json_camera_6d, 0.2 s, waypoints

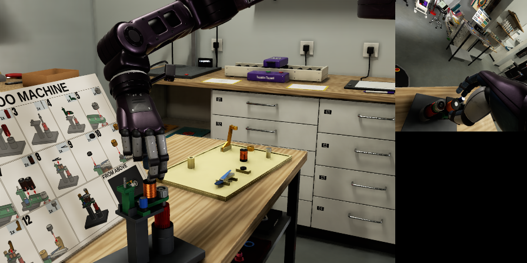R -71 56 678, 2 96 29, 37 27 -89, 35, tips 13 15 105, 20 62 105, 5 64 105, -9 35 52, -18 33 47. Base. Camera 402, 0 -96 -27
{"arm": {"position": [-0.071, 0.056, 0.678], "rotation": [0.930, -0.122, 0.347, 0.367, 0.267, -0.891], "gripper": 0.035, "thumb": [0.013, 0.015, 0.105], "index": [0.020, 0.062, 0.105], "middle": [0.005, 0.064, 0.105], "ring": [-0.009, 0.035, 0.052], "little": [-0.018, 0.033, 0.047]}, "base": [0.000, 0.000, 0.000]}

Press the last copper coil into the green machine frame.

{"arm": {"position": [-0.042, 0.019, 0.744], "rotation": [0.928, -0.139, 0.346, 0.372, 0.268, -0.889], "gripper": 0.034, "thumb": [0.012, 0.016, 0.104], "index": [0.020, 0.062, 0.105], "middle": [0.005, 0.062, 0.106], "ring": [-0.009, 0.035, 0.055], "little": [-0.018, 0.033, 0.050]}, "base": [0.000, 0.000, 0.000]}
